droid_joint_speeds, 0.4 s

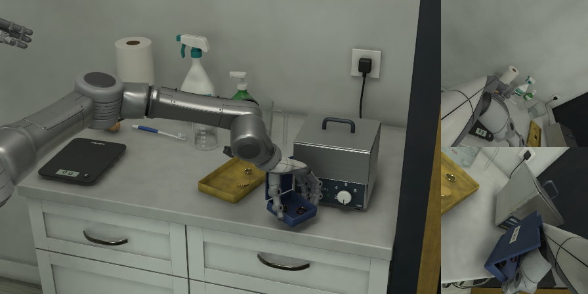R joints 89 16 122 69 -76 -40 -51, 645 -637 53, -13 -21 -97, 85 -53 0, 78, tips 11 5 134, 25 98 135, 7 99 135, -11 96 131. L joints 63 38 -26 128 49 -86 129, 629 30 412, 19 -91 -37, -91 -30 27, 104, tips 9 10 133, 25 -112 135, 7 -113 135, -11 -113 131. Torso joints 756. Camera -772 -967 979, 83 30 -47, 33 -95 -2

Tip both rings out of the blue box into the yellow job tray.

[0.28, 0.07, 0.14, 0.21, 0.30, -0.48, -0.21, 0.40, 0.000, 0.000, 0.000, 0.000, 0.000, 0.000, 0.000, 0.000, 0.000, 0.000, -0.003, 0.000, 0.00, 0.00, 0.00, -0.01, 0.00, 0.00, 0.00, 0.00, 0.000, 0.000, 0.000, 0.000, 0.000, 0.000, 0.000, 0.000, 0.000, 0.000, 0.000, 0.000, -0.002]
